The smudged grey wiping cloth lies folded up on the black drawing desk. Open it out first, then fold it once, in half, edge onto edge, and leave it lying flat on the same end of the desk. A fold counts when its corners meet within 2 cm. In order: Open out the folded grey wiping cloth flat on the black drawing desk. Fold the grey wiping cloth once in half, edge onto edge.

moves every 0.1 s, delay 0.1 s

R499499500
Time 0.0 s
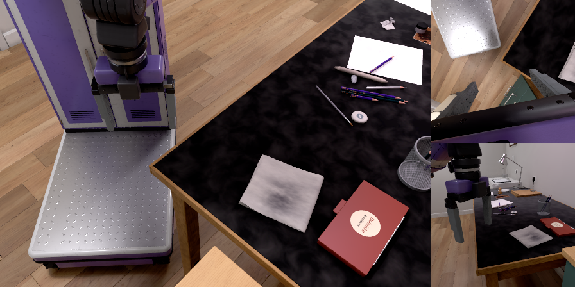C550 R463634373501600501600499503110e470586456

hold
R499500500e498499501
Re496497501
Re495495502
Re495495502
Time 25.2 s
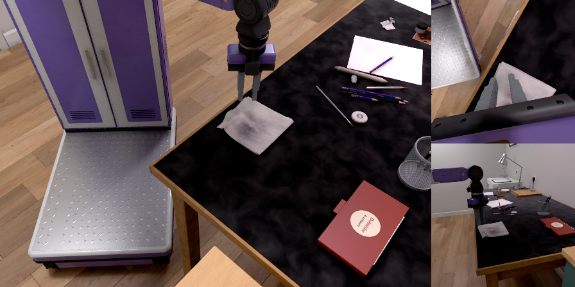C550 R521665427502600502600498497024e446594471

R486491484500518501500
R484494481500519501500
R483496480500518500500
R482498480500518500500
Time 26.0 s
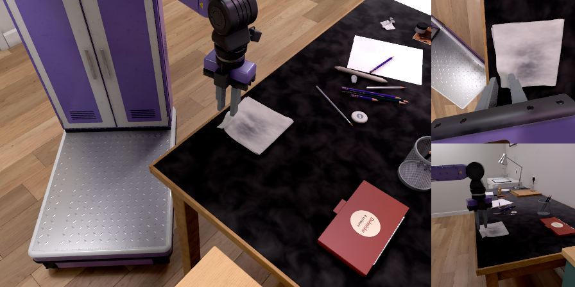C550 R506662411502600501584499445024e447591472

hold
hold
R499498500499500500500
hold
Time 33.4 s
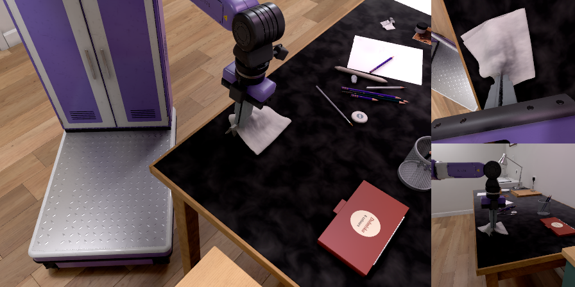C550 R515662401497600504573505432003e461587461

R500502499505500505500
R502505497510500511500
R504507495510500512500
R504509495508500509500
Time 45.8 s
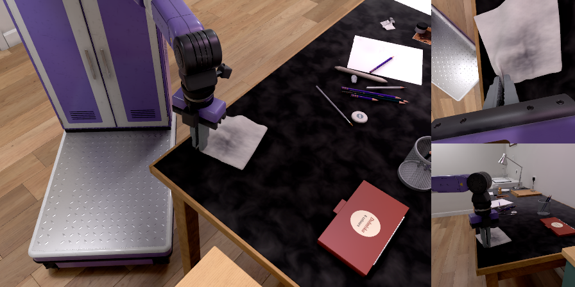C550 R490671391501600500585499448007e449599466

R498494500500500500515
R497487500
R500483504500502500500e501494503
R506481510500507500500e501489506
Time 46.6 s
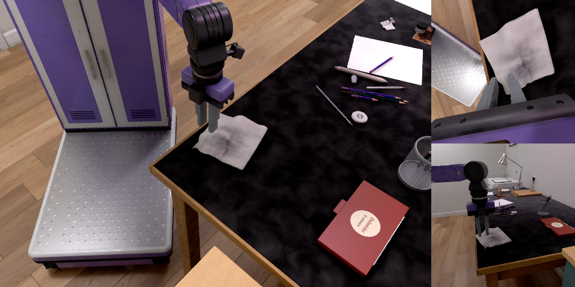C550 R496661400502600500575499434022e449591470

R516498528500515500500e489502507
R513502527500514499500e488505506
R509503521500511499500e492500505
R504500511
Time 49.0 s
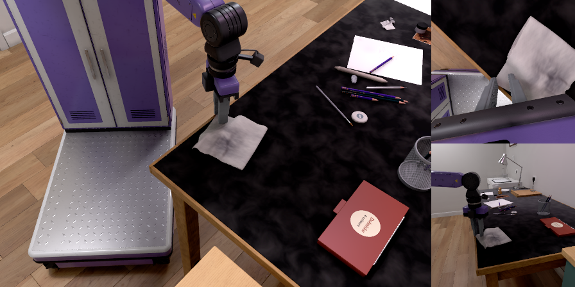C550 R503672416501600499528498404024e443590475

R499501500
R499501500
R499502500
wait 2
R499501499500500500493
R499501498500500500490
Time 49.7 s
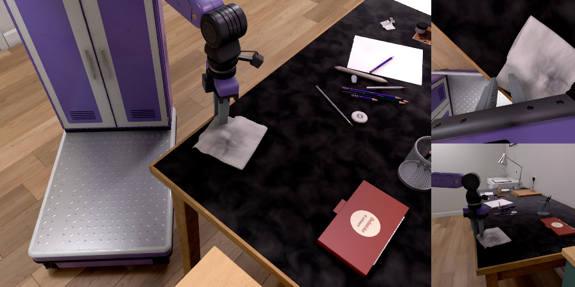C550 R503673416502600499528498404024e443590475

R500502497500500500490
R500502497500500500493
R500502497
R500502497500500500493
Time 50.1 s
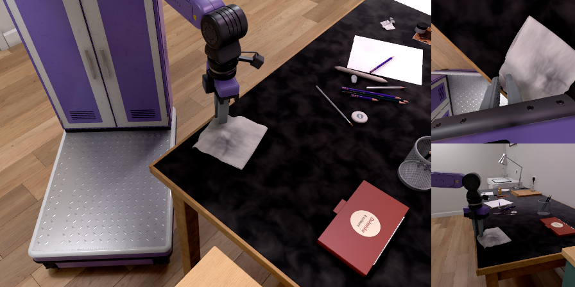C550 R503673415501600499528499404014e444590475

R500502497
R500501497499500500495
hold
R500502498500500500500
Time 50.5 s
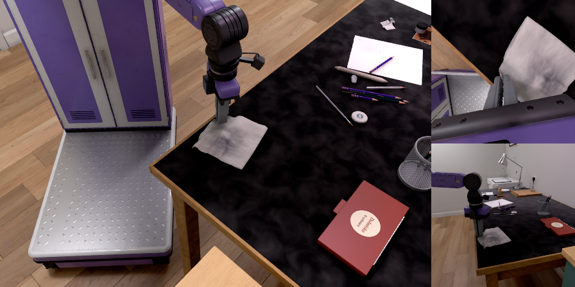C550 R503673414501600499528499404005e444590474

hold
R499501499
hold
hold
R500493497500496500500
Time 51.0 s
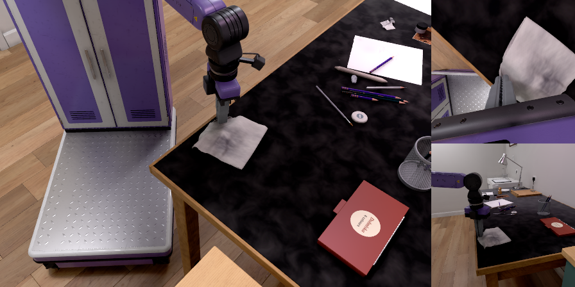C550 R503673414501600499528499404002e444590474

R501485495500491500500
R503480494500487500500
R505478491500484500500
R508478489500482500500
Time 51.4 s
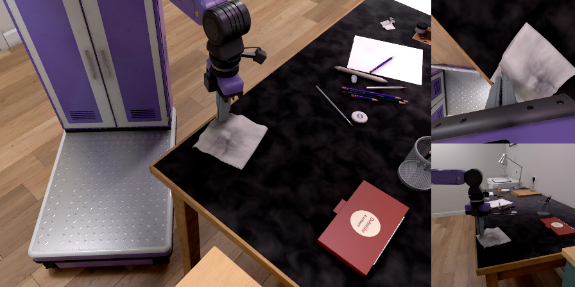C550 R504667412502600499539499408002e446589474

R510481488500481500500
R510485487500481500500
R511489487500481500500
R513491487500481500500
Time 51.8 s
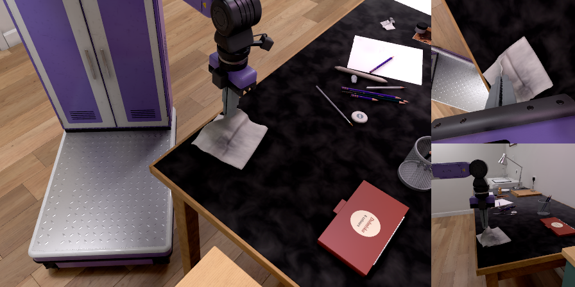C550 R508660408502600500560499420002e451589470

R513492487500483499500
R508495492501490499500
R503498498
hold
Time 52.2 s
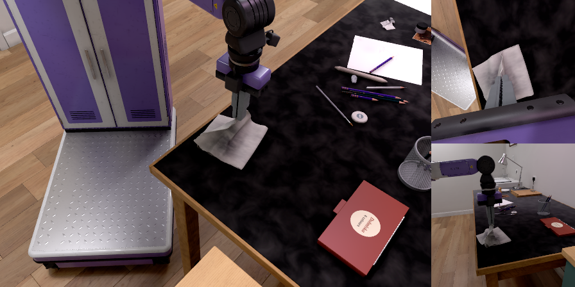C550 R514657402502600501579499439002e456589465

hold
R505492499499495500500
R512486498499491500500
R516486497500489500500
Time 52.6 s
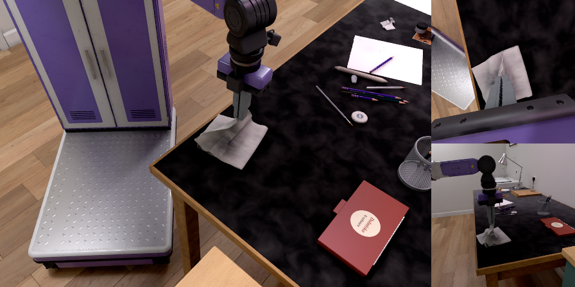C550 R514657402502600501580499440002e457589465

R519487495500487500500
R523491495500487500500
R526494495501487499500
R528496495501487499500
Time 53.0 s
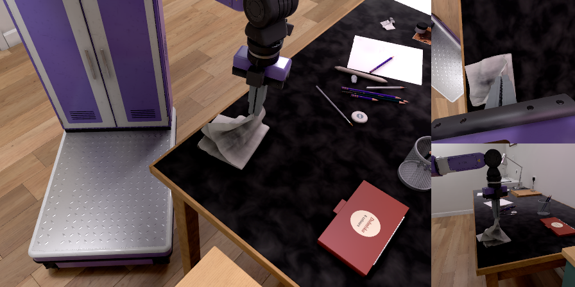C550 R524651400501600500590499457002e463586460

R526497496500489499500
R515498497500493499500
R504498499
hold
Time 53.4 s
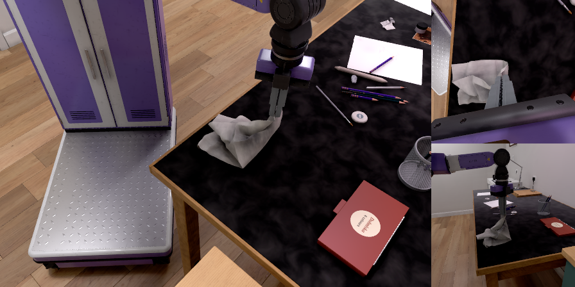C550 R534650398501600501596499472002e469584453

hold
hold
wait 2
R510503499500496500500
R521508497500492500500
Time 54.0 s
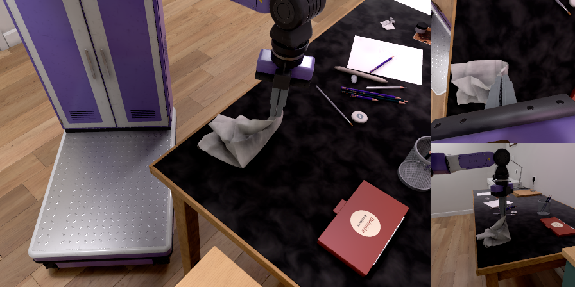C550 R534650398502600501596499472002e469584453

R527514494500489500500
R530517493500488499500
R530519492500488499500
R529520492500488499500
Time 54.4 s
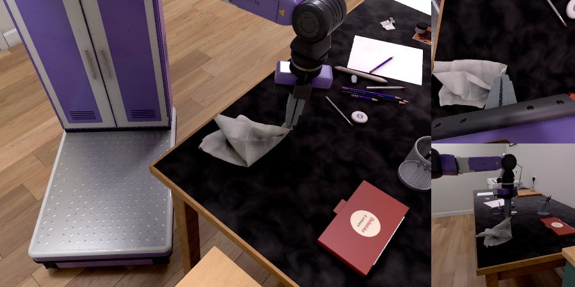C550 R546656396501600501599500487002e475585443

R527521492500489498500
R526520492500490498500
R527516492500492497500
R528511492500493495500
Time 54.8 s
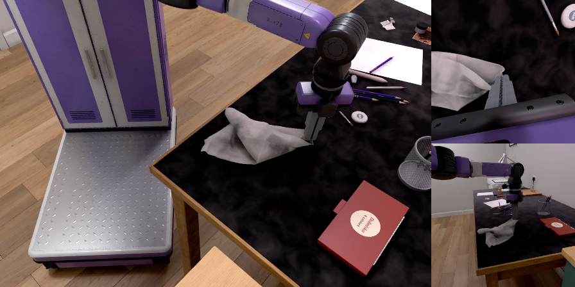C550 R558666392501600501600499503002e481585428

R527506493500495492500
R523502494500496490500
R513499497499498493500
R504499499499499497500
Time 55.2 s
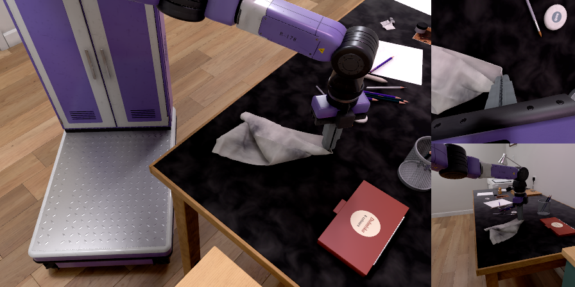C550 R569670389510599501599490511002e484585418

hold
hold
hold
R499498500500500500520
hold
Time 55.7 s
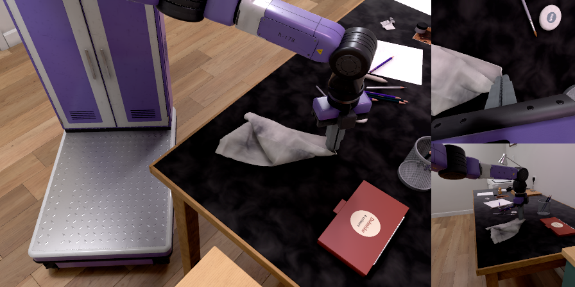C550 R571670389512599501598488512002e484585419

hold
hold
R502500500500500498500
R508503501500500495500
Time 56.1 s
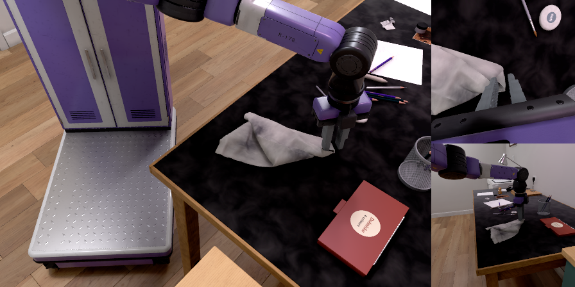C550 R571670389512599501598488512022e484585418

R513504503500500493500
R515501504500500493500
R512493503500500494500
R504483501500500496500
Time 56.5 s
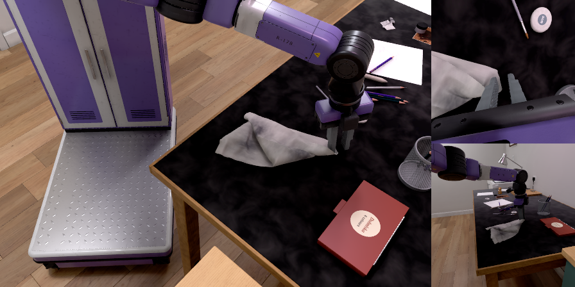C550 R576671390520598501597480512022e483586419

R494476502500502499500
R485475503501506503500e497495519
R476477507501510507500e496495519
R468480513501512509500
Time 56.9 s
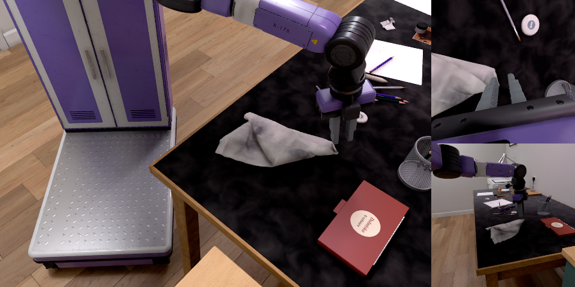C550 R574663390522598500597478508022e482584426

R462483517502512510500
R459488519502512510500
R457492519501513509500
R455496520501514508500
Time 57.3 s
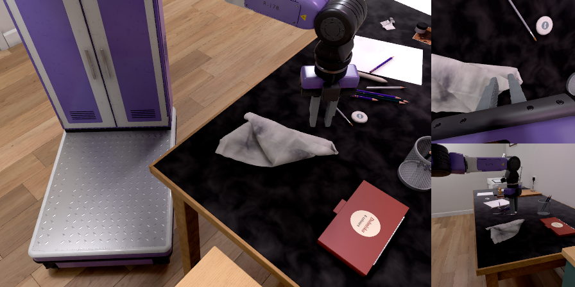C550 R559656397509600501599491490022e478583438

R455499519501514506500
R456500516500514503500
R459501514500513501500
R464502512500512501500
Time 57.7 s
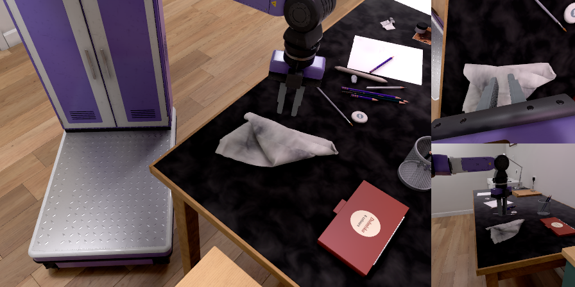C550 R543655405503600501596498472022e469585453

R468504510500511502500
R471505509500510501500
R477504507500507501500
R488502503500504501500
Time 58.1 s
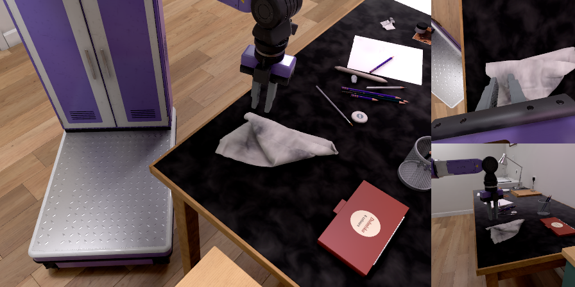C550 R526657410503600501589498454022e459587464

hold
hold
hold
hold
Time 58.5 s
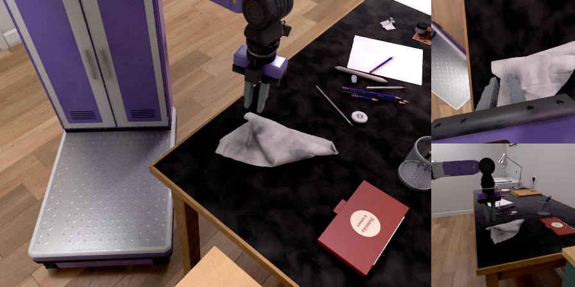C550 R523658411502600501587499451022e457588465

R500499503499507499504
R500499506498514499500
R499500506498516499500e494500506
R499501505498517498500e494502505
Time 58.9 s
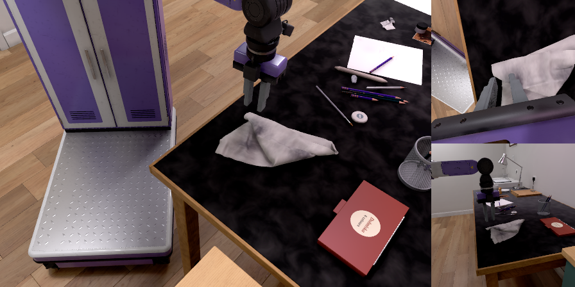C550 R524658413502600499580497440026e456587466

R500502505498517498500
R500503506498517499500
R500504505499517499500
R500503504499517499500
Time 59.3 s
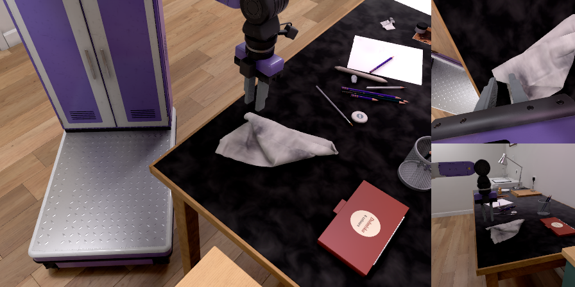C550 R524660415504600495564494423026e454587468

R500503504498517498500
R500504504498517498500
R500504503498516499500
R500505502498516499500
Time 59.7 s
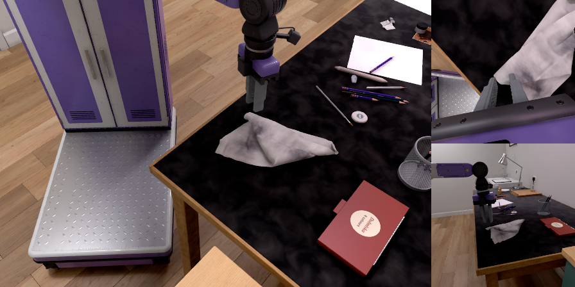C550 R524662417504600492539491408026e452587470

R499506501498517498500
R498507501498516498500
R498512501499510499500
R499516500500505500500
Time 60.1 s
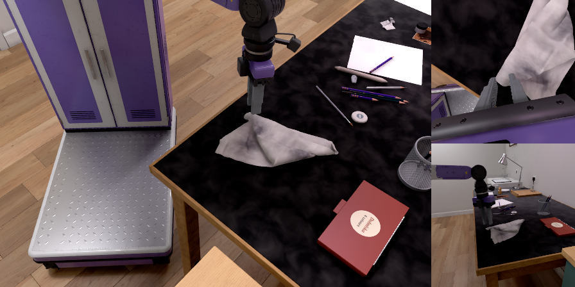C550 R524665417504599488518488402026e451587471

R499515499
R500511499
R500506499
hold
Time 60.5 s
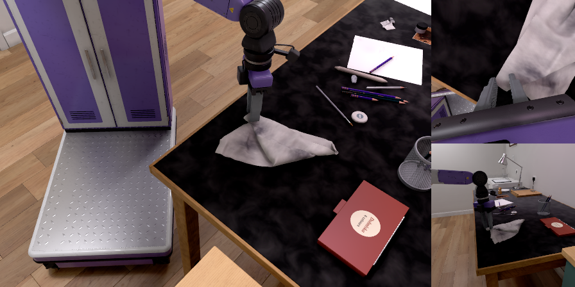C550 R524672417503599488513488402026e452590469

hold
hold
hold
hold
R499501500
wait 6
R500502499500500500493
R500502497500500500490
R500502496500500500490
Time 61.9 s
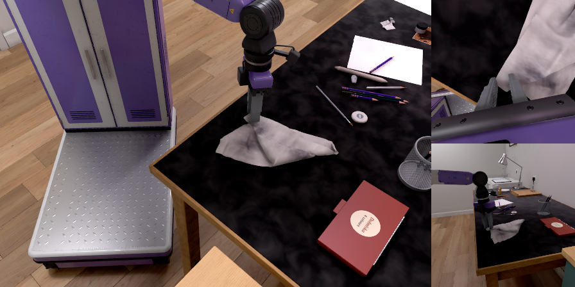C550 R524672417503599488513488402017e452590469

R499501496500500500492
R499501496
R499501497500499500495
R499501496
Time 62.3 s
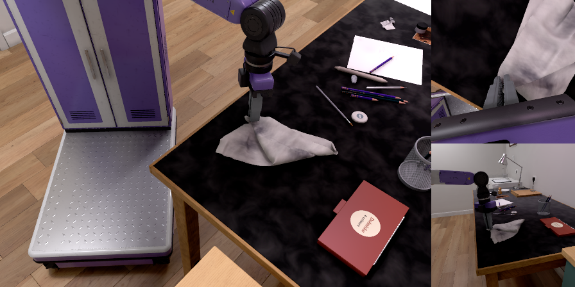C550 R524672415503599488513488402002e453590468

R498501496500500500500
hold
hold
hold
R499493498
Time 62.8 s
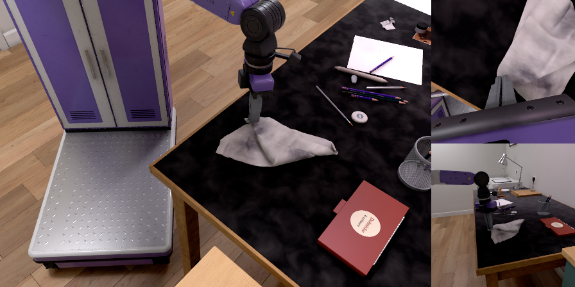C550 R524672414503599488513487402002e453590468

R499485497
R499479495501500500500
R499475493503501500500
R499472489504501501500e509496494
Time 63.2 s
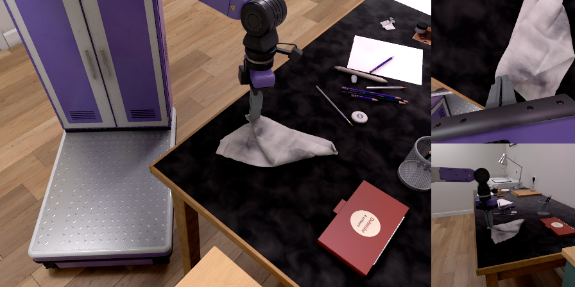C550 R524667413503599488513488402002e454588468

R499473486504501501500e510500491
R499483491e507499494
hold
hold
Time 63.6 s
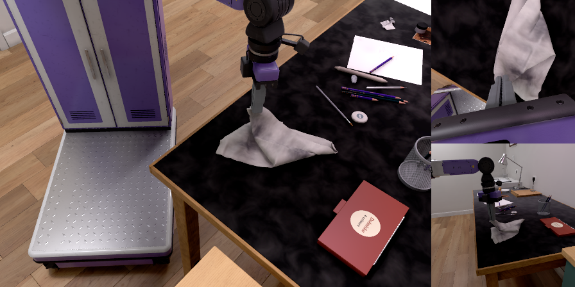C550 R524657409502600493512493401002e457586466

hold
R500487494501500500500
R500474487503501500500
R499468481504501500500e515494488
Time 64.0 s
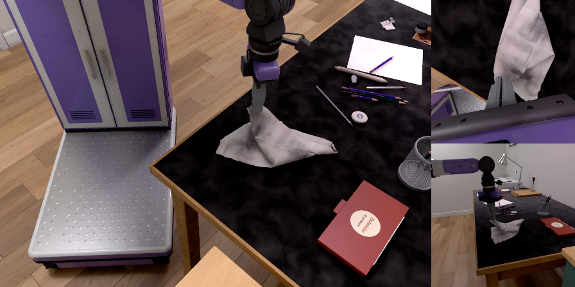C550 R524657408502600493512493401002e458585465

R498468476503501501500e516499484
R498469472502501501500e519492483
R499470469e520487482
R499473465
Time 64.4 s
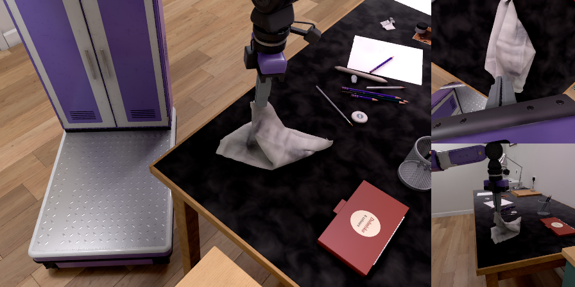C550 R524642398501600498511498401002e466582459

R498478461
R499484458
R500489457
R501497456
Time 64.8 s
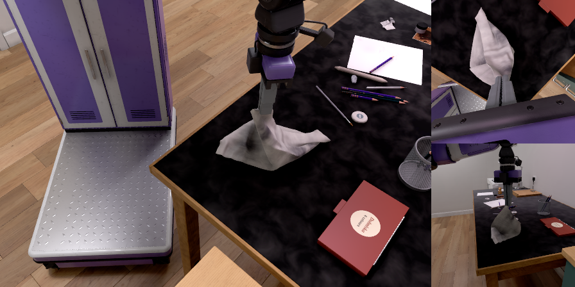C550 R524633381501600499510499401002e474577449

R503503458
R503509463
R502511470
R500507483
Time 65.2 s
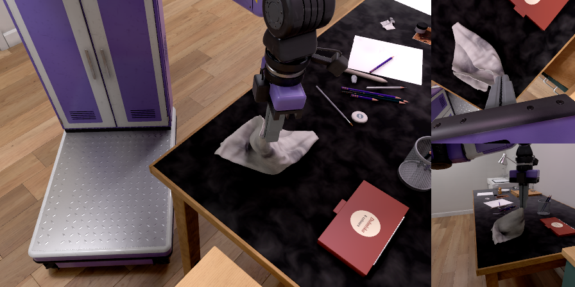C550 R525633365501600499510499401002e482576435

hold
R499499500
hold
hold
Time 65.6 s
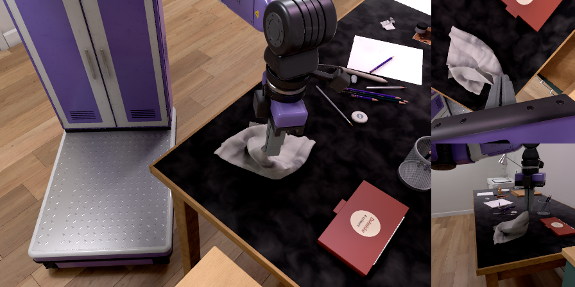C550 R525636358501600498510498401002e483577432

hold
hold
hold
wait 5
R500506491
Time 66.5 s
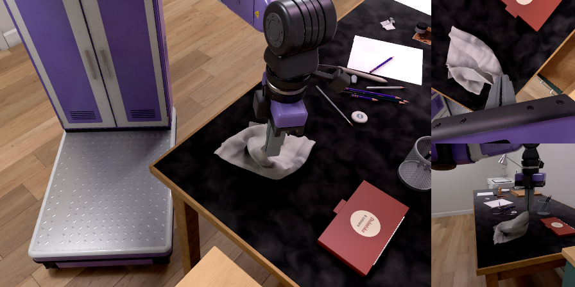C550 R525636358501600498510498401002e483577432

R500514480
R501519473500501500500
R503522471500502499500
R504526471e503514471
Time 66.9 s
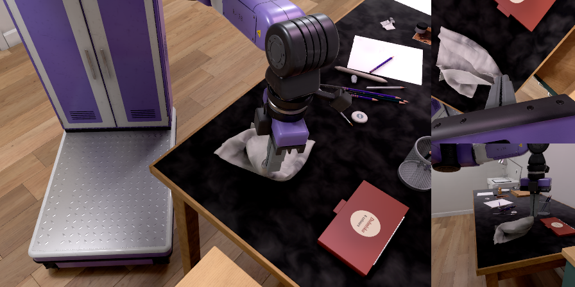C550 R525640353501600498510498401002e484579425

R504530471
R504531473
R504530476
R504528479
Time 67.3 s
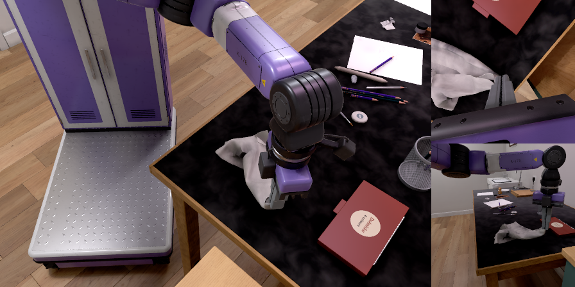C550 R527655339501600499509499400002e485585412

R502527482
R501523485
R502517488
R501509493
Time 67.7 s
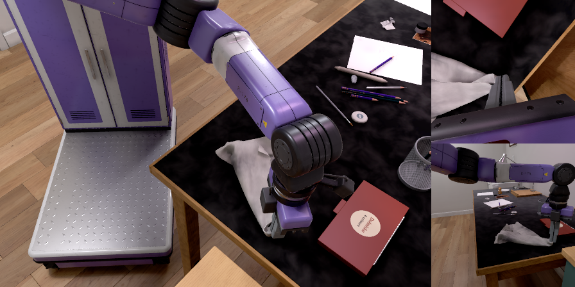C550 R529667330501600499509499400002e484589402

hold
hold
hold
hold
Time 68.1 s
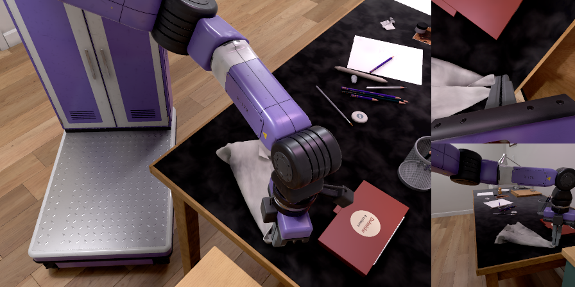C550 R529670328502600498509498400002e484590400

hold
R499498500
R499497500
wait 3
R500499500500500500520
R500499498
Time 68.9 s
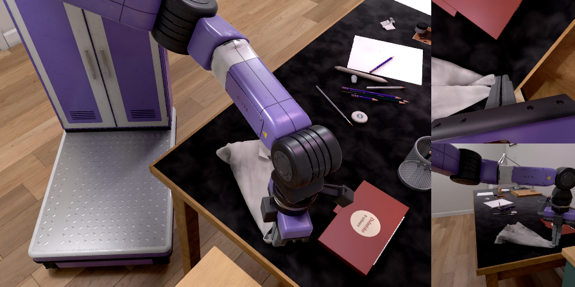C550 R529670328502600498509498400002e484590400

R499501494
R499502491
R499502488
R499499486
